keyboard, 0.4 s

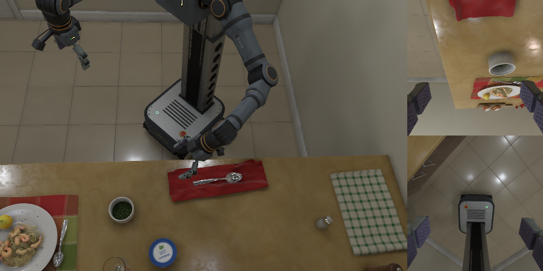R -342 890 718, 0 100 0, -75 0 66, 106. L 4 1113 458, -61 78 -14, 18 -3 -98, 106. Camera 1295, 7 89 45, 100 -8 0

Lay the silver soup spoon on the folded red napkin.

L> a38 r16 w11 l4
